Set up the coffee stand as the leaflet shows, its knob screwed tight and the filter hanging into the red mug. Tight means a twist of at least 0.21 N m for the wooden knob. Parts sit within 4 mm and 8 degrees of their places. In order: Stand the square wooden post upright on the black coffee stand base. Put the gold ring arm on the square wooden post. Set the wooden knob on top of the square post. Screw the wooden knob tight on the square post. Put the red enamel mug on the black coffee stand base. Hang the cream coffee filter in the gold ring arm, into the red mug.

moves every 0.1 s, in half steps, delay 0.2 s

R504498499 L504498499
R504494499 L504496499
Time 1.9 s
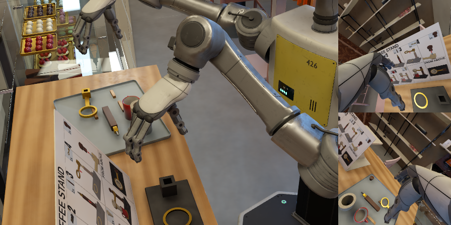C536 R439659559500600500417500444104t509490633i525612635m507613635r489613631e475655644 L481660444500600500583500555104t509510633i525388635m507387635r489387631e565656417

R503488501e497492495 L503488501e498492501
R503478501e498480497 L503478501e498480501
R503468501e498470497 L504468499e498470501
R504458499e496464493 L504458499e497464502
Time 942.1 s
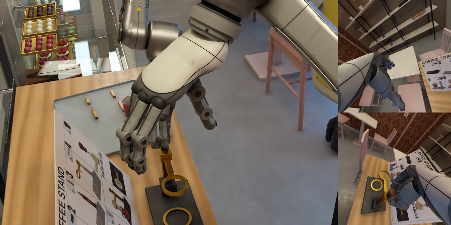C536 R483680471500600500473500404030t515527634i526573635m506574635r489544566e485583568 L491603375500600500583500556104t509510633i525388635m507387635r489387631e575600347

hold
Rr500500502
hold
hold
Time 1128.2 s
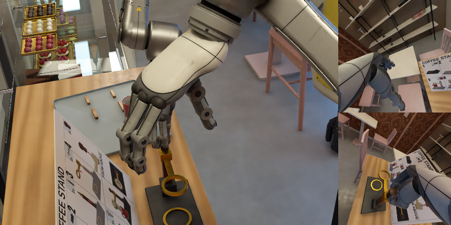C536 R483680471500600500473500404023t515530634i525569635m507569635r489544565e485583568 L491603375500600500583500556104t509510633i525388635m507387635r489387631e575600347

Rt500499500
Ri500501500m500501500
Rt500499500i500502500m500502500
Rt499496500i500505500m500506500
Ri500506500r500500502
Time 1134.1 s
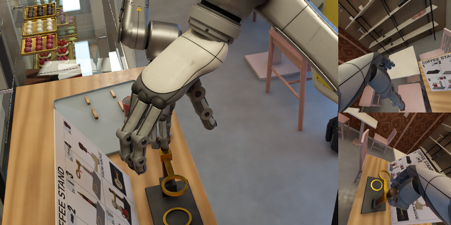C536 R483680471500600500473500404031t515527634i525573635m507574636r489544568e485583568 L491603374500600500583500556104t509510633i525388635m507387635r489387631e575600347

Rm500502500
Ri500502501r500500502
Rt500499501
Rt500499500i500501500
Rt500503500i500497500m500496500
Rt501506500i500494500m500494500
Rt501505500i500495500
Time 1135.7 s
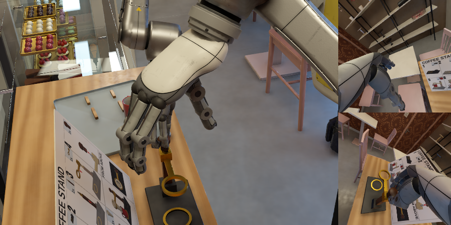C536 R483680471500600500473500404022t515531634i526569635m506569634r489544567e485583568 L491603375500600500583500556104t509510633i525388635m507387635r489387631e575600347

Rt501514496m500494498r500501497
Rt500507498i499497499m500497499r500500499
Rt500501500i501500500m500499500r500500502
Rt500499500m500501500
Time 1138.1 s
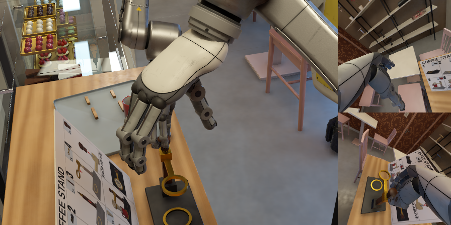C536 R483680471500600500473500404024t515530634i525570635m506570635r489543571e485583568 L491603375500600500583500556104t509510633i525388635m507387635r489387631e575600347

Rt501517495i499492498m500491497r500500497
Rt501516496r500500497
Rt501516496r500500497
Rt501516495i499493498m500492497r500501497
Rt500509498i499497499m500496499r500500499
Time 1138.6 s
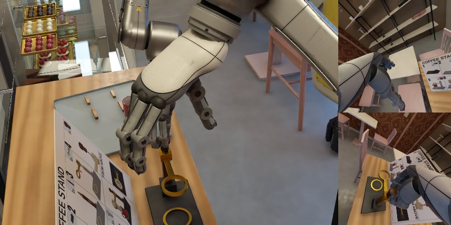C536 R483680471500600500473500404022t515531634i526569635m507569635r489543566e485583568 L491603375500600500583500556104t509510633i525388635m507387635r489387631e575600347

Rt500500499i500501500m500501500r500500502
Rt500499500
Ri500501500
Rt500499500i500501500m500501500
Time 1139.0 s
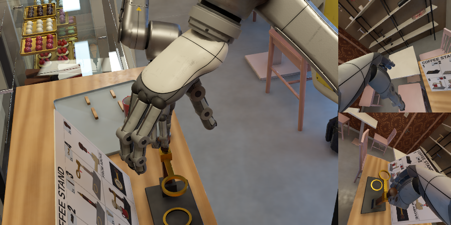C536 R483680471500600500473500404025t515529634i526570635m507571635r489544566e485583568 L491603374500600500583500556104t509510633i525388635m507387635r489387631e575600347

Ri500502500
Rt499497500i500504500m500505500
Rm500504500
hold
Ri500502500m500502500r500500502
Rt500499500r500500504
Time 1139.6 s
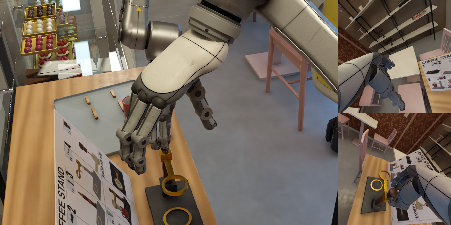C536 R483680471500600500473500404033t515526634i526574635m507575635r489544566e485583568 L491603374500600500583500556104t509510633i525388635m507387635r489387631e575600347

hold
Ri500501500r500500503
hold
Rt500503500i500498500m500497500
Rt501504500i500496500m500495500
hold
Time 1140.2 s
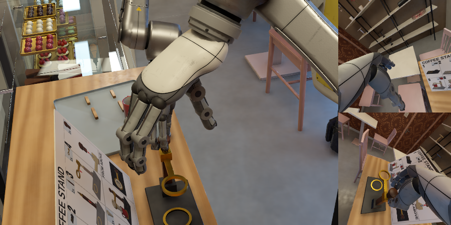C536 R483680471500600500473500404035t514525634i526576635m507576635r489543571e485583568 L491603374500600500583500556104t509510633i525388635m507387635r489387631e575600347

Rt501503500i500496500m500495500
Rt500503500i500496500
Rt500499500i500501500m501500500
Rt500507498i499498499m500497498r500500499
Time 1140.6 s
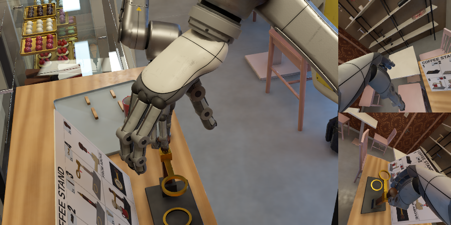C536 R483680471500600500473500404026t515529634i526571635m507571635r489543571e485583568 L491603375500600500583500556104t509510633i525388635m507387635r489387631e575600347

Rt501515496i499495498m500493497r500500497
Rt502520494i499492498m499491496
Rt501518495r500500497
Rt501515496i499494499m500492498r500500497
Rt501514497r500500497
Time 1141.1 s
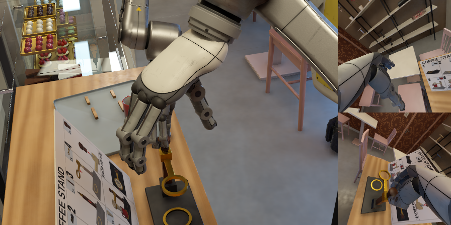C536 R483680471500600500473500404022t516532633i525570634m506570634r489544568e485583568 L491603375500600500583500556104t509510633i525388635m507387635r489387631e575600347

Rt501514496r500500497
Rt501515496r500501497
Rt501514496m499493497r500501497
Rt500507498i500497499m500497498r500500499
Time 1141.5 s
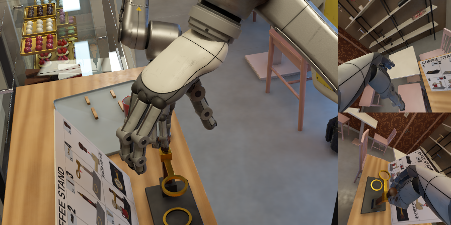C536 R483680471500600500473500404022t515531634i525569635m507569635r489544564e485583568 L491603374500600500583500556104t509510633i525388635m507387635r489387631e575600347

Rt500499500i500499500m501500500r500499502
Ri500501500m500501500
Rm500501500
Rt500500499i500502500m500501500
Rt500499500i500502500m500501500
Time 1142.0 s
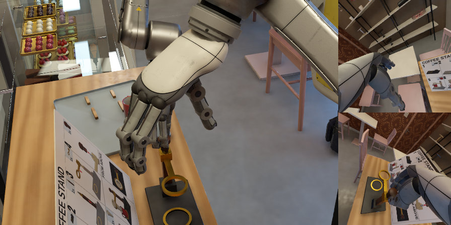C536 R483680471500600500473500404027t515529634i525571635m507571635r489543565e485583568 L491603374500600500583500556104t509510633i525388635m507387635r489387631e575600347

Rt499496500i500504500m500505500
Rt499496500i500503500
Rt500497500m500504500r500500501
Ri500502500r500500504
Rr500500505
hold
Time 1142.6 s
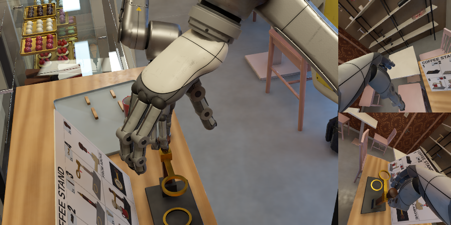C536 R483680471500600500473500404034t514525634i525574635m507576635r489543566e485583568 L491603374500600500583500556104t509510633i525388635m507387635r489387631e575600347

Rr500500502
Rr500500501
Rt500503500i500498500m500497500r500500501
Rt501504500i500497500m500495500
hold
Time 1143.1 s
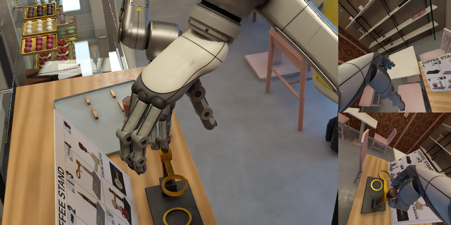C536 R483680471500600500473500404035t514525634i525576635m507576635r489543571e485583568 L491603374500600500583500556104t509510633i525388635m507387635r489387631e575600347

Rt500503500i500497500m500495500
Rt500503500i500497500
hold
Rt500499500i500502500m500499499
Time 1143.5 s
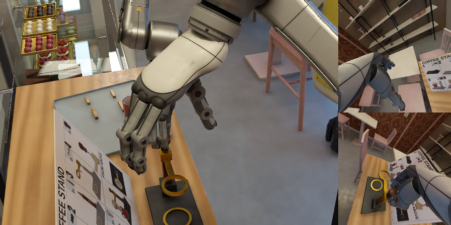C536 R483680471500600500473500404027t515529634i525572635m507571635r489543571e485583568 L491603375500600500583500556104t509510633i525388635m507387635r489387631e575600347

Rt500507499i500499500m500496499r500500499
Rt501515496i499495499m499492497r500500497
Rt502521494i499490498m499490496
Rt501520494m499490496r500500497
Rt500509498i500497499m500495498r500500499
Rt500499500i500501500m501500500r500500502
Rt500499500m501501500
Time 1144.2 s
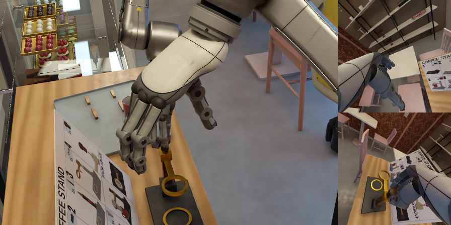C536 R483680471500600500473500404023t515531634i526570635m506569635r489543568e485583568 L491603375500600500583500556104t509510633i525388635m507387635r489387631e575600347

Rt500499500i500502500m500501500
Rt500499500m500502500
Rt500499500i500502500
Rt499496500i500503500m500504500
Rm500503500
Rt500498500i500502500m500504500
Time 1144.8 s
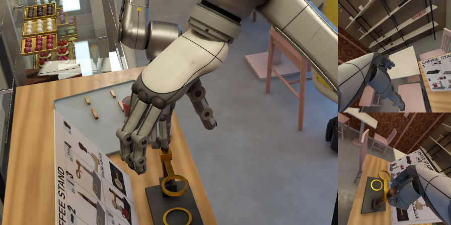C536 R483680471500600500473500404029t515528634i526573635m507572635r489543570e485583568 L491603374500600500583500556104t509510633i525388635m507387635r489387631e575600347

Ri500502500r500500501
hold
Rt500499500
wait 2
Rt500503500i500498500m500497500
Rt501504500i500497500m500495500
